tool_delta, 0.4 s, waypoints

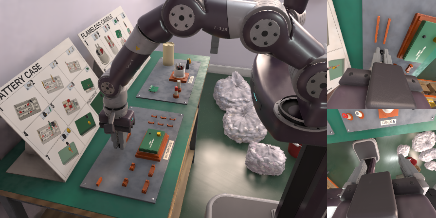R 208 419 1043, 0 100 0, 18 0 98, 94. L -136 582 636, -1 100 0, 97 1 -24, 11. Camera 1418, 0 58 82, 100 0 0

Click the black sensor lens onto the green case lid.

R500500500500500500500 L529534459500500500489
